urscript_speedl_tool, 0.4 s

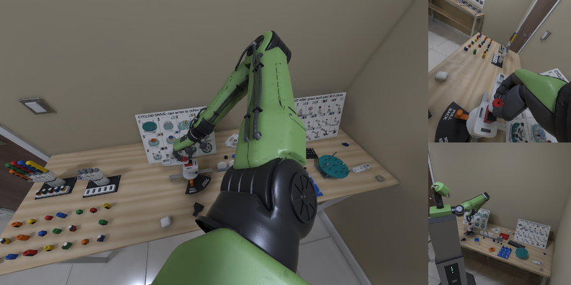R -139 565 377, 0 100 -7, -100 0 2, 17, tips 14 29 124, 24 60 125, 7 61 125, -10 41 57. Base. Head -58 50. Camera 758, 0 77 64, 100 0 0

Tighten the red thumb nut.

speedl(in_tool([0.000, 0.000, 0.001, 0.00, 0.01, 0.01]), a=5)
rq_move(199)
set_thumb([-0.006, -0.037, 0.008])
set_index([0.003, 0.024, 0.005])
set_middle([0.000, 0.021, 0.006])
set_ring([0.000, 0.000, 0.002])
set_base([0.000, 0.000, 0.000])
set_head([0.00, 0.00])
